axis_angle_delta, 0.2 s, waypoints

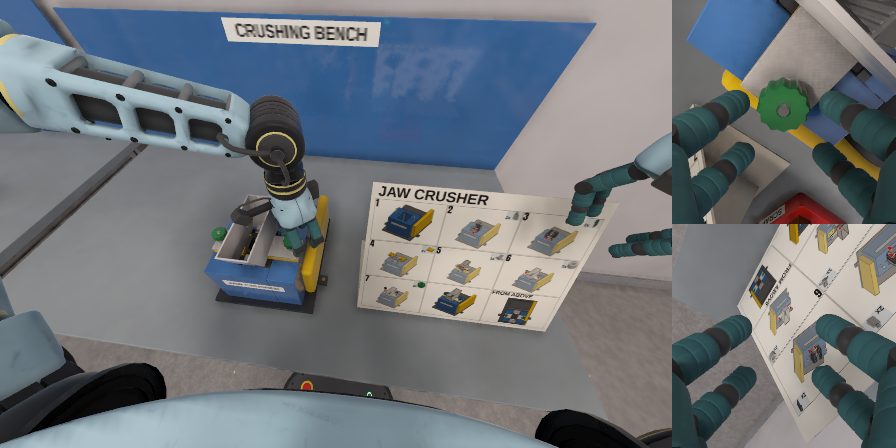R 331 -333 314, 0 -1 -100, 87 49 0, 36, tips 19 -26 131, 19 26 131, -19 26 131, -19 -26 131. L 370 101 179, 0 0 -100, 81 59 0, 40, tips 19 28 131, 19 -28 131, -19 -27 131, -19 27 131. Camera 127 6 549, 60 5 -80, 9 -100 0

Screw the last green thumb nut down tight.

right position: 0.0 0.0 0.0; rotation: -0.98 -0.16 0.11 0.1; gripper: 3.7; thumb: 0.0 0.0 0.1; index: 0.0 0.0 0.0; middle: 0.0 0.0 0.0; ring: 0.0 0.1 0.0
left position: 0.0 0.0 0.0; rotation: 0.06 -0.13 0.99 0.1; gripper: 3.8; thumb: 0.0 -0.1 0.0; index: 0.0 0.2 0.0; middle: 0.0 0.0 0.0; ring: 0.0 0.0 0.1
